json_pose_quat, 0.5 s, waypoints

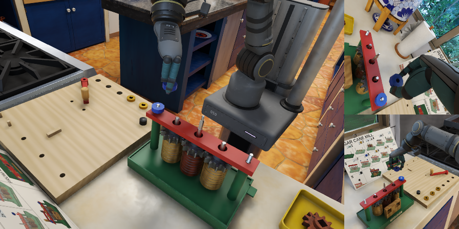R 529 7 233, -1 0 -100, 73 69 0, 14, tips 13 20 104, 13 56 105, 5 38 53. Base. Camera 846 267 471, -63 -48 -61, -67 74 11
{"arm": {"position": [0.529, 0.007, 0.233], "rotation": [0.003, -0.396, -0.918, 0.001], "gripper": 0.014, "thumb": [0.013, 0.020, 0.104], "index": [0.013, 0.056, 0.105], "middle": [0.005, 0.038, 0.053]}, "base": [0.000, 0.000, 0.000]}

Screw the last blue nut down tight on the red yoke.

{"arm": {"position": [0.506, 0.193, 0.219], "rotation": [0.000, -0.302, -0.953, -0.001], "gripper": 0.001, "thumb": [0.014, 0.031, 0.102], "index": [0.014, 0.045, 0.102], "middle": [0.005, 0.037, 0.054]}}
